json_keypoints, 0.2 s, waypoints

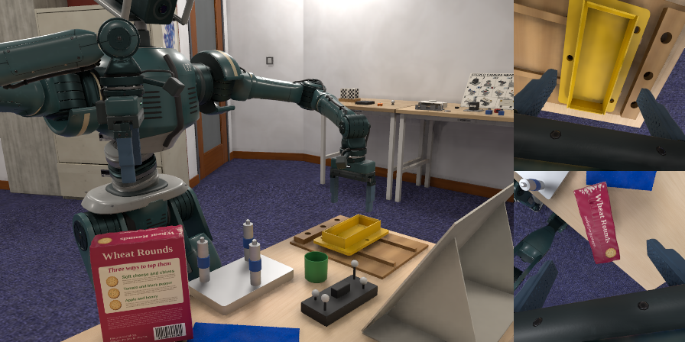R 351 -251 1072, 0 0 -100, 80 -60 0, 110. L 426 352 857, -1 0 -100, -100 4 1, 98. Base. Camera 992 -625 1249, -66 70 -26, 73 68 -3
{"right": {"points": [350.5, -251.4, 1192.4, 298.6, -212.2, 1072.4, 402.4, -290.4, 1072.4]}, "left": {"points": [427.0, 352.1, 976.9, 367.2, 354.7, 857.2, 485.6, 349.5, 856.6]}, "base": [0.0, 0.0, 0.000]}

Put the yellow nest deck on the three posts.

{"right": {"points": [350.5, -251.4, 1192.3, 298.5, -212.2, 1072.3, 402.4, -290.4, 1072.2]}, "left": {"points": [426.1, 351.6, 972.9, 367.2, 355.3, 852.8, 485.5, 348.8, 853.0]}}
